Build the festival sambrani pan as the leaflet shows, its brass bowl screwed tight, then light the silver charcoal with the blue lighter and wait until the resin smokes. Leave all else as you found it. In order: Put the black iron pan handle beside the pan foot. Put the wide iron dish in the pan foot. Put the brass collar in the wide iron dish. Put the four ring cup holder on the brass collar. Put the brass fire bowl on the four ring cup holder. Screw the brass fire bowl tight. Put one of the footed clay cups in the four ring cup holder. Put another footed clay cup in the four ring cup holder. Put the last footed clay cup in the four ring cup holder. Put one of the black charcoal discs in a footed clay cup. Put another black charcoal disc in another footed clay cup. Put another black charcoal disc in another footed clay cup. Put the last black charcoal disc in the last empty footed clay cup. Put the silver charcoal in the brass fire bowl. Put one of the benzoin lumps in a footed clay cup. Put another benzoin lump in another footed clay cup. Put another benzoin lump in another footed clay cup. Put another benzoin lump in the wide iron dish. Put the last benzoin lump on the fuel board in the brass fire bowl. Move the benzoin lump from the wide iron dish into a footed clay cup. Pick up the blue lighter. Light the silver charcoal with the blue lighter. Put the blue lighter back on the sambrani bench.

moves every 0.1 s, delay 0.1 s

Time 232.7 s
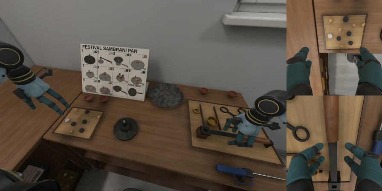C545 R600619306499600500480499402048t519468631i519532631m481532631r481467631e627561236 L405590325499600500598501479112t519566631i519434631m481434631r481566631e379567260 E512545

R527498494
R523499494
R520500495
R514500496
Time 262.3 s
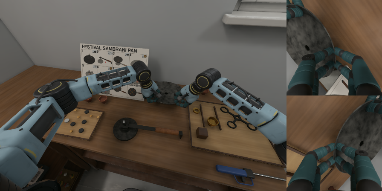C546 R551617356479593530449464578000t519498629i519510629m481510630r481497629e602573273 L515617362531593521425537445000t519504629i519491630m481492630r481505630e432567312 E512545

R501480499e499480501 L499481499e502480501
R501472499e499473501 L499472499e502473501
R501466499e499469502 L499466499e502469501
R500464499e499469502 L499464499t499479487r500464469e502469501
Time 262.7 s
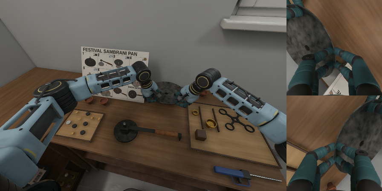C546 R549618355480593530449464578000t519498629i519510629m481510630r481497629e600574272 L513618361531593521425537445000t519504629i519491630m481492630r481505630e429567312 E512545

R500467499e499471502 L498467499e502471501
R500474499e499474501 L498474499e502475500
R501483499e498481501 L499484499e502482500
L499492499
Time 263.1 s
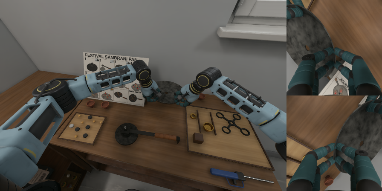C545 R552611354480593530450464579000t519498629i519510629m481510630r481497629e601567270 L516611361531593521425537446000t519504629i519491630m481492630r481505630e431561313 E512545

R501496499
hold
hold
R499497496 L497497497502501501500
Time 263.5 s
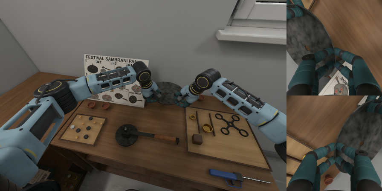C545 R547617354480593530449464578000t519498629i519510629m481510630r481497629e597573271 L511617360531593521425537445000t519504629i519491630m481492630r481505630e427566311 E512545

R498497493501501499500 L496497494
R496497489t499521486 L494497490502502501500
R495497485502502498500 L493498487502502501500
R493497480502503498500 L491498483502503501500
